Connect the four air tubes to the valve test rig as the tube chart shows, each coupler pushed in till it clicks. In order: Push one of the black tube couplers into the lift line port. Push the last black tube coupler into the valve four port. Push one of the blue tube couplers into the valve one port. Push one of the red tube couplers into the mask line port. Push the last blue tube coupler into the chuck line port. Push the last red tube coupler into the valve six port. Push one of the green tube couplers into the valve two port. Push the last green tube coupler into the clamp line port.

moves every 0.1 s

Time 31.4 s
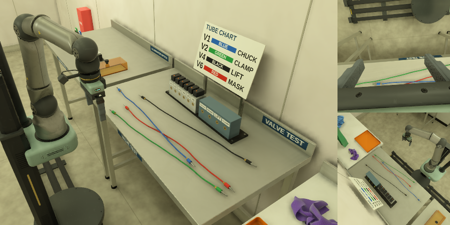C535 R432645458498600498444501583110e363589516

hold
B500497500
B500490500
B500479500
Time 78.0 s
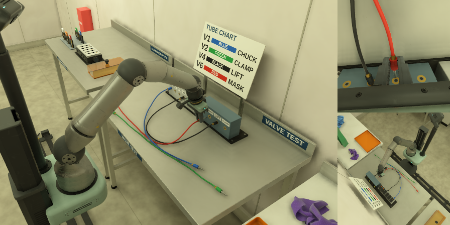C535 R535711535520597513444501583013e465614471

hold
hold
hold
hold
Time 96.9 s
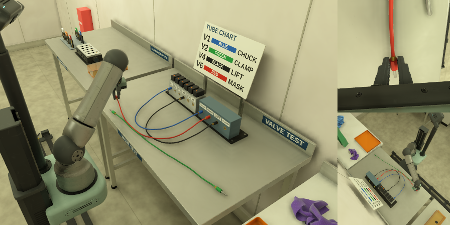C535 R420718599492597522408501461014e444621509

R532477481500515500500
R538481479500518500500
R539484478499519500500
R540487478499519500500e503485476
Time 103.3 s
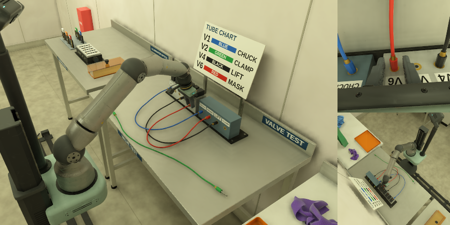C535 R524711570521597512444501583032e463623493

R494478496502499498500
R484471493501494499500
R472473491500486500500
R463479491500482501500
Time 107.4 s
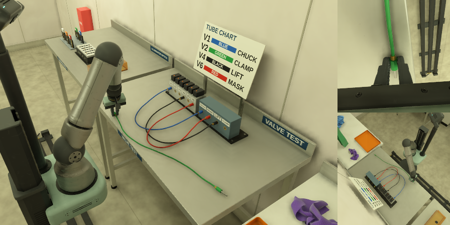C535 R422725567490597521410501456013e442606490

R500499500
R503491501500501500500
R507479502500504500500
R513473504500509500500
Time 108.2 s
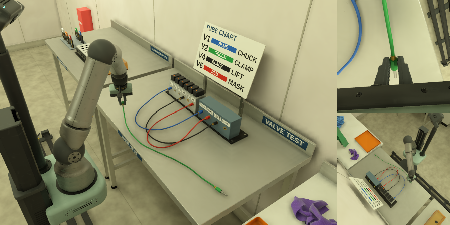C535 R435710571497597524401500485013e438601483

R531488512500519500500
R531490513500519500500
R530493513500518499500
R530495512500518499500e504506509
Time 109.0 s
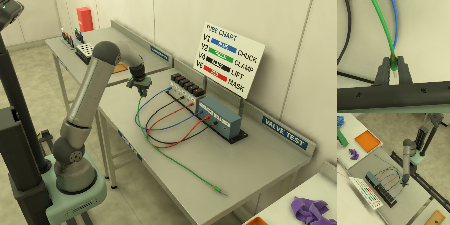C535 R462705583510597521409500541013e440605491

R531501514500518500500
R531502514500518499500
R530503514500518499500
R530505514500518500500
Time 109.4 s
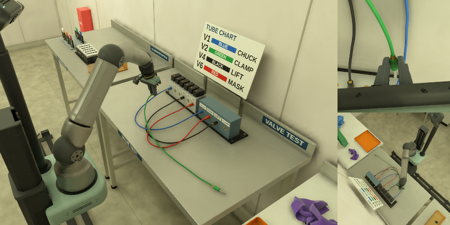C535 R476706590515597517424501565013e442611499

R530506515500518500500
R529508515500518499500
R527509515501516499500
R525509515501511499500
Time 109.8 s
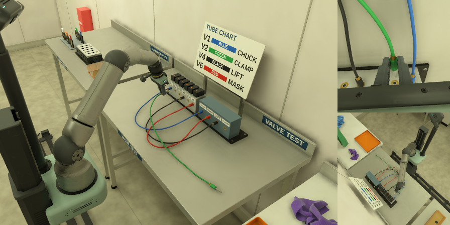C535 R488709596520597513443501582013e445621508

R522508513
R514505508
R506502503500500500500
hold
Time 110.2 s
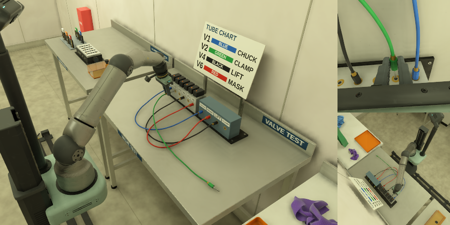C535 R493711599520597512444501583013e448627512

hold
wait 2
R501501501
R503501502
R504501503
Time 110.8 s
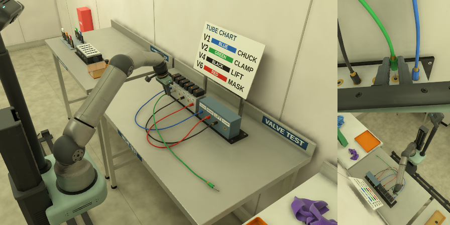C535 R494712600520597512444501583013e448628512

R505500503
R504500503
R504500503
R504500503
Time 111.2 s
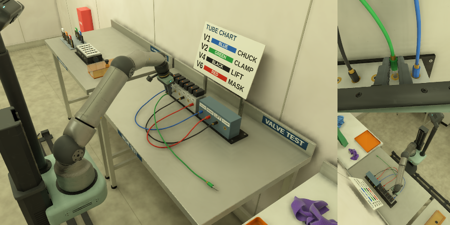C535 R496712601520597512444501583013e449630513

R504500504
R504500503
R504500503
R505500504
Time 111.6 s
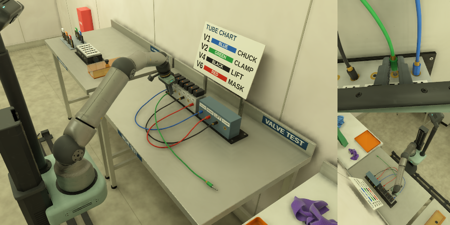C535 R497712602520597512444501583013e450632515

R506500504
R505500504
R506500504
R507500505
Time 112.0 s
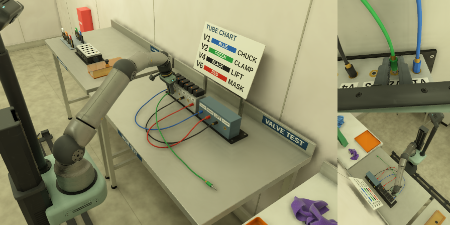C535 R499712603519597511444501583013e451634516

R508500505
R507500505
R507500505
R508500506
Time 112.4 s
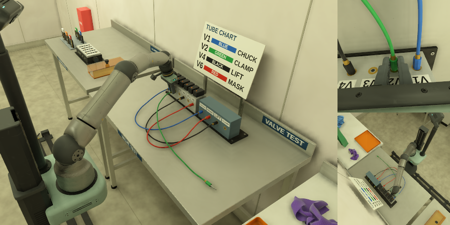C535 R501712604519597511445501583013e451637517

R507500506
R509500506
R511501507
R501501501501500499500
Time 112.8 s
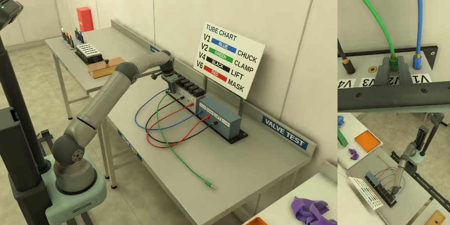C535 R501712605518598510444502583014e452639518

hold
hold
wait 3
R500500500500500500500
hold
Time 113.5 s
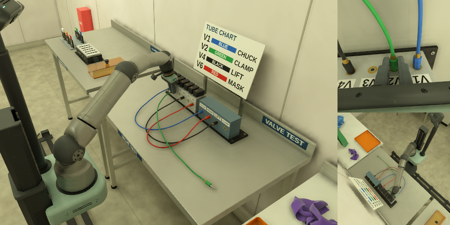C535 R501712605519598511444501583014e451637517

hold
hold
R500500500500500500519
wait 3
R500499500
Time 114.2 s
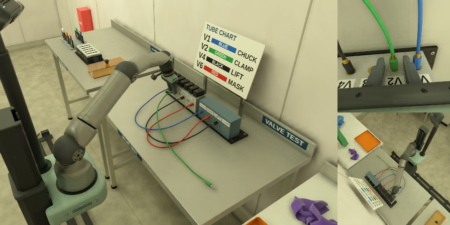C535 R501712605519598511444501583033e451637517

R498489497501500499500
R495476492502501499500
R494471479501505500500
R494474466500510500500
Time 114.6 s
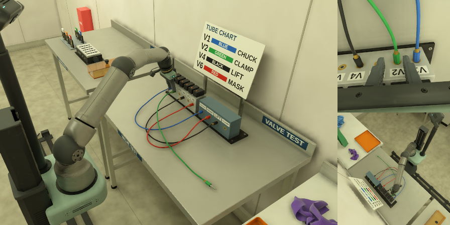C535 R499704600520597512447500585033e449628512

R497480455500513500500
R500486450500513500500
R505492448499513501500
R507494448499513501500
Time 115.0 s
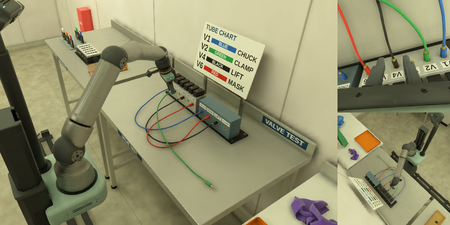C535 R499697579522597508465500594033e444612498

R509496447499514500500
R509498447499513500500
R510499447500513500500
R511499448500513500500
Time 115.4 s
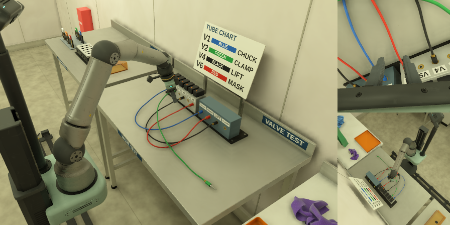C535 R503696555524597503485500599033e439603486

R511500448499513501500
R513501448499513501500
R514501448500514500500
R514501449500514500500
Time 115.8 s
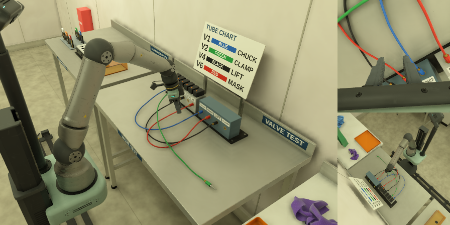C535 R509696532523597498506500600033e436598477

R513503449499513500500
R514504449499513500500
R514504449500513500500
R514504449500513500500
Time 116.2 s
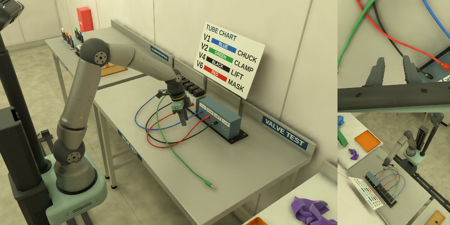C535 R515697509522597493526501597033e435595471

R515504449500513500500
R516504449500513500500
R516505449500513500500
R516506449499513500500e510502488
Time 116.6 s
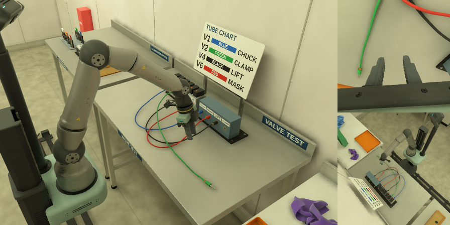C535 R522699486521597489545500589033e437595466

R517507449499513500500
R517507450500513500500
R516509451500513500500
R515511453500513500500
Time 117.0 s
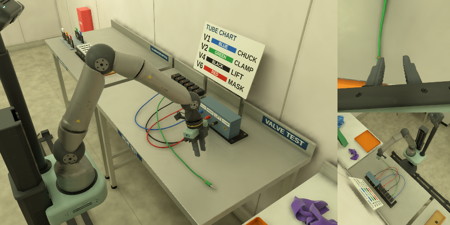C535 R530703464518597485562501578033e444597461

R514513459500511500500
R513513464499510500500
R510515474499507500500
R506517482500505499500
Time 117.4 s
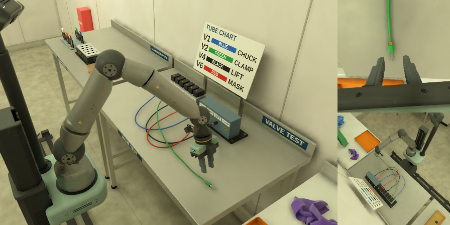C535 R535709448515597482573501568033e451601459

R503511491
R501504497
hold
hold
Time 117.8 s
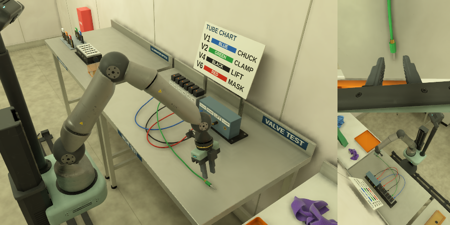C535 R536712446515597482575500567033e453602459

R499510501
R499520501500501500500
R499523500
R499520500
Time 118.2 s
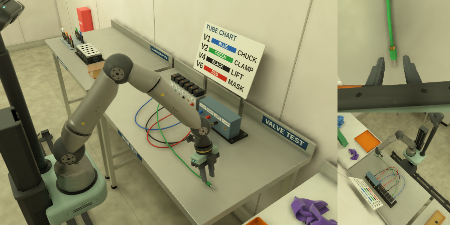C535 R536719446515597482575501566033e457605460

R499517501
R500513501
R500507500
hold
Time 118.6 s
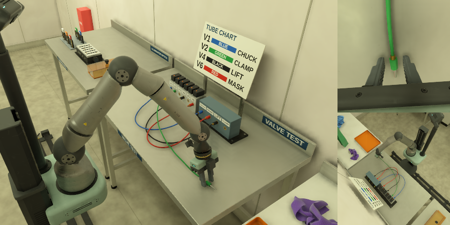C535 R536725446515597482575501566033e460607461

hold
hold
R500500500500500500467
hold
hold
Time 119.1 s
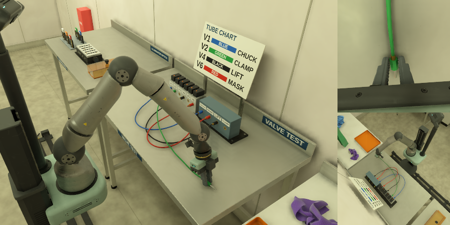C535 R536725446515597482575500566014e460607461

hold
R500494502500499500500
R500482505500497500500
R500475511500492500500
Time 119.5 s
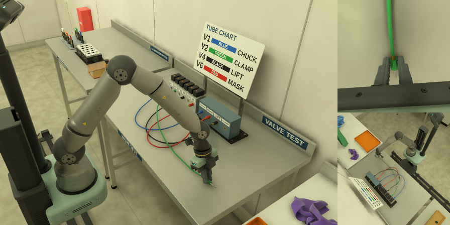C535 R536721447516597482574500567014e458605460

R500476517500486501500
R500480522500483501500
R500483525500482500500
R500486527500482500500
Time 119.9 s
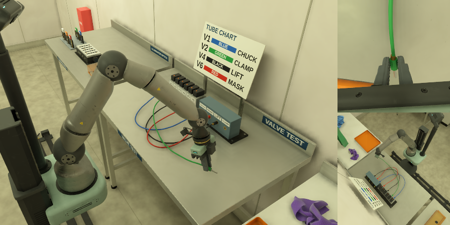C535 R536712456519597486555501583014e451601459

R501489528500482500500
R502490528500482500500
R502491529500482500500
R502494529501482500500
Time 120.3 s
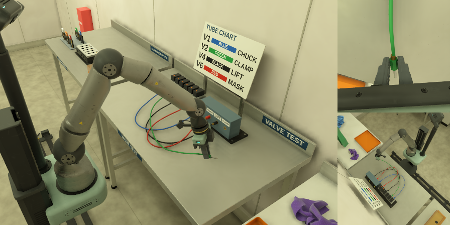C535 R536707469522597492530501595014e449600459

R503495530501481500500
R504496530500482500500
R504498531500482500500
R504500530500482500500
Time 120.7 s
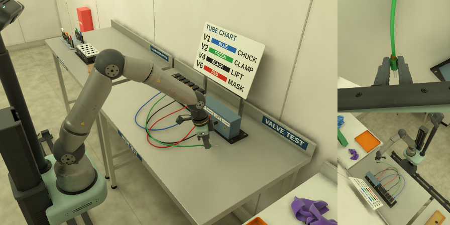C535 R538705482523597499502501600014e450600460

R505500529500482500500
R506501529501481500500
R507502529501482500500e514508497
R509503528500482500500
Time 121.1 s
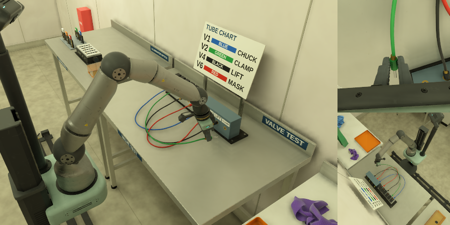C535 R540706495523597506474501596014e455603460

R511505528500482500500
R514507526500482500500
R516509524500483500500
R517510521501488500500
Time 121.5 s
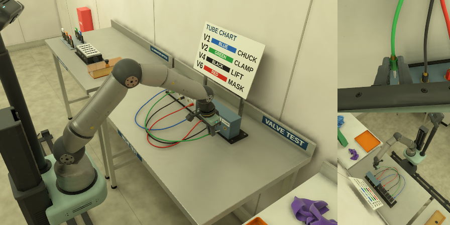C535 R546709507520597511448501586014e464610461

R517509517501495499500
R513506511
R506503505
R501500501500500500500
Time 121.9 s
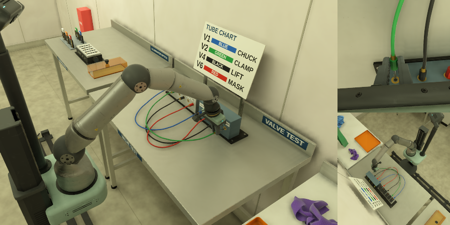C535 R552712512520597513444501583014e469615463

hold
R500500500
hold
R502500500
R504500502
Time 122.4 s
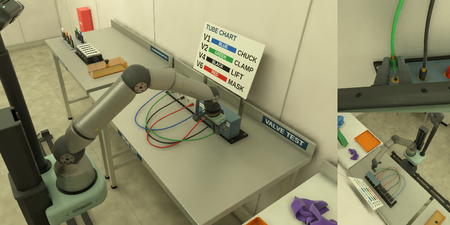C535 R552712512520597513444501583014e469616463

R505500503
R505499503
R504500503
R505500503
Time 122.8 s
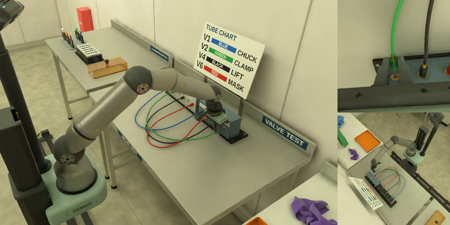C535 R554712514520597513444501583014e471617464

R505500503
R505500503
R504500503
R505500503
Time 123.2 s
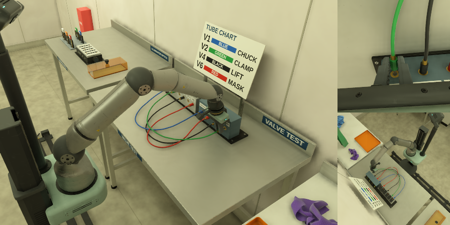C535 R556711515520597513444501583014e472619465

R506500503
R506500503
R506500503
R506500504
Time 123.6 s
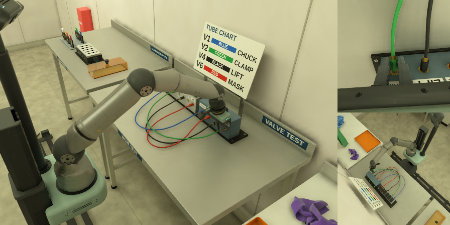C535 R557711516519597512444500583014e473620466

R507500505
R508501505
R508501505
R508500505
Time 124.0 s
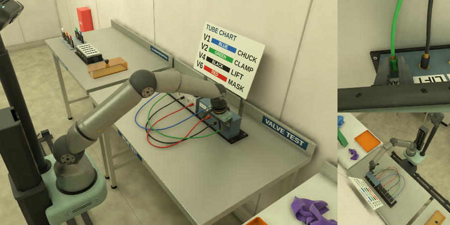C535 R559711517519597512444500583014e475622467

R508500505
R508500505
R510500506
R512500508
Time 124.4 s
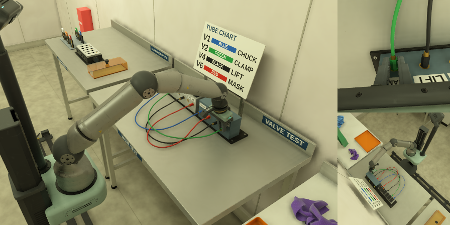C535 R560711517517598511444500583014e476624468

R501501501501500498500
hold
hold
hold
R501500501
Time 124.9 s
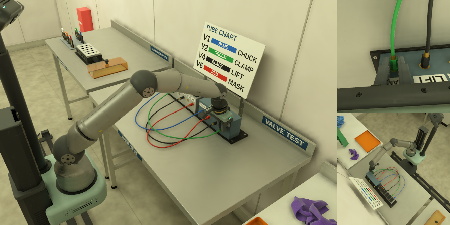C535 R560712517519598512444501583014e475623467

hold
R501500501501500499518
hold
hold
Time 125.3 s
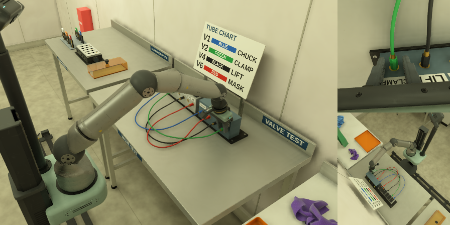C535 R560712518519597513444500583032e475623467

R500500500
R498492498
R495479496
R489468492
